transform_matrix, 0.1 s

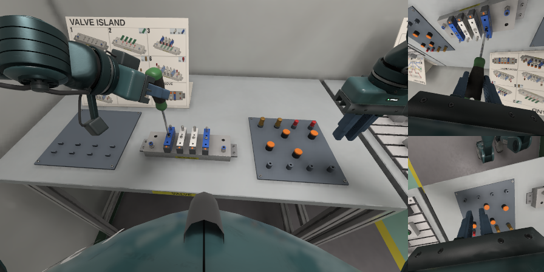R 363 -306 152, 0 1 -100, 6 100 0, 15. L 444 105 205, 62 -44 -65, 55 84 -4, 32. Base. Head 0 48. Camera 108 0 428, 67 0 -74, 0 -100 0
right matrix: -0.998 0.064 -0.004 0.363 0.064 0.998 0.005 -0.306 0.004 0.005 -1.000 0.152; gripper: 0.015
left matrix: -0.561 0.548 0.620 0.444 0.334 0.836 -0.437 0.105 -0.757 -0.038 -0.652 0.205; gripper: 0.032
base: 0.000 0.000 0.000
head: 0.000 0.838

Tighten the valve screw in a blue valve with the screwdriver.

right matrix: -0.998 0.064 -0.004 0.363 0.064 0.998 0.005 -0.305 0.005 0.005 -1.000 0.151
left matrix: -0.577 0.507 0.640 0.444 0.313 0.861 -0.401 0.103 -0.754 -0.031 -0.656 0.213; gripper: 0.018
